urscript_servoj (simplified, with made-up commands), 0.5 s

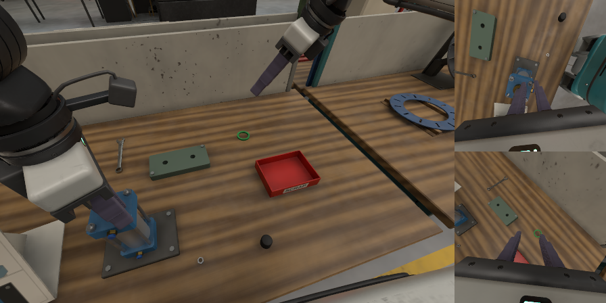R joints 114 51 -99 94 -73 68 -3, 566 -194 261, 35 35 -87, 71 -71 0, 50. L joints 105 41 -83 128 109 -96 28, 312 131 203, 0 0 -100, -87 -49 0, 21. Torso joints 372. Base. Camera 147 -16 500, 66 -14 -74, -20 -98 0
right: servoj([1.9822, 0.8936, -1.7347, 1.6366, -1.2789, 1.1913, -0.0506])
right: rq_move(155)
left: servoj([1.8268, 0.7157, -1.4410, 2.2361, 1.9103, -1.6761, 0.4906])
left: rq_move(213)
set_torso([0.372])
set_base([0.000, 0.000, 0.0000])

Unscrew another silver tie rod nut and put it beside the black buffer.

right: servoj([1.9829, 0.8940, -1.7341, 1.6360, -1.2778, 1.1926, -0.0512])
left: servoj([1.7448, 0.6968, -1.3596, 2.2311, 1.8805, -1.7418, -0.5651])
